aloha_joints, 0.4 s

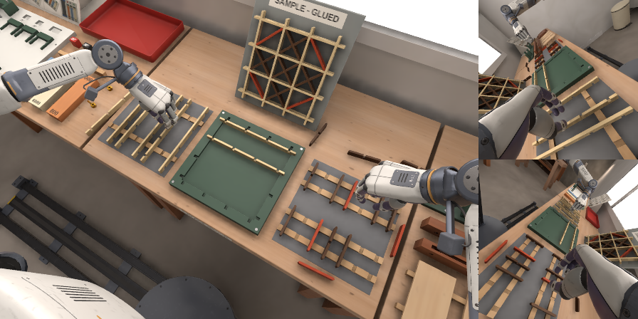R joints 82 58 -75 79 119 -85 -69, 554 -308 138, -1 0 -100, -1 100 0, 7, tips 15 31 124, 16 62 125, 6 44 74, -10 40 66, -21 39 59. L joints 78 60 -85 87 124 -67 -72, 533 263 57, 0 -8 -100, -3 100 -8, 14, tips 15 -32 125, 23 -61 125, 7 -61 126, -10 -40 66, -22 -39 59. Torso joints 656. Camera 262 -196 740, 36 27 -89, 52 -85 -5
[1.358, 1.052, -1.481, 1.523, 2.160, -1.169, -1.255, 0.15, 0.015, -0.032, 0.125, 0.023, -0.061, 0.125, 0.007, -0.061, 0.126, -0.010, -0.040, 0.066, -0.022, -0.039, 0.059, 1.431, 1.012, -1.301, 1.379, 2.077, -1.479, -1.211, 0.07, 0.015, 0.031, 0.124, 0.016, 0.062, 0.125, 0.006, 0.044, 0.074, -0.010, 0.040, 0.066, -0.021, 0.039, 0.059, 0.656]

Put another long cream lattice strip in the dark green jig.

[1.336, 1.050, -1.482, 1.505, 2.157, -1.172, -1.285, 0.15, 0.014, -0.032, 0.125, 0.024, -0.061, 0.126, 0.006, -0.061, 0.126, -0.010, -0.040, 0.066, -0.021, -0.039, 0.059, 1.431, 1.012, -1.301, 1.379, 2.077, -1.479, -1.211, 0.07, 0.015, 0.032, 0.125, 0.015, 0.062, 0.125, 0.006, 0.044, 0.074, -0.010, 0.040, 0.066, -0.021, 0.039, 0.060, 0.656]
